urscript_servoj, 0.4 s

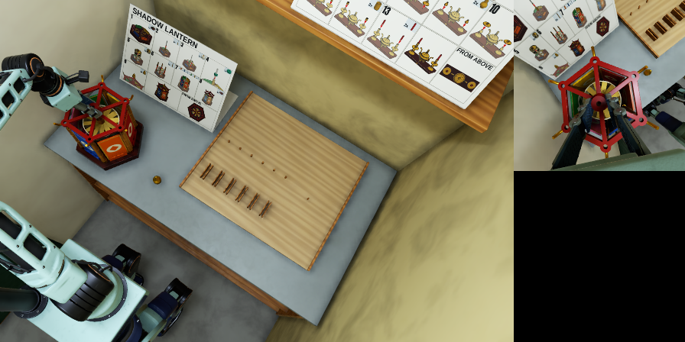R joints -85 34 -50 93 11 56 60, 442 350 240, 29 -13 -95, -40 -92 0, 29. Torso joints 378. Base. Camera 156 -275 1321, 34 9 -93, 53 -84 12
servoj([-1.4806, 0.5899, -0.8754, 1.6300, 0.1848, 0.9736, 1.0493])
rq_move(202)
set_torso([0.378])
set_base([0.000, 0.000, 0.0000])

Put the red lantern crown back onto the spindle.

servoj([-1.4756, 0.5994, -0.8664, 1.6442, 0.1918, 0.9500, 1.0486])
rq_move(254)
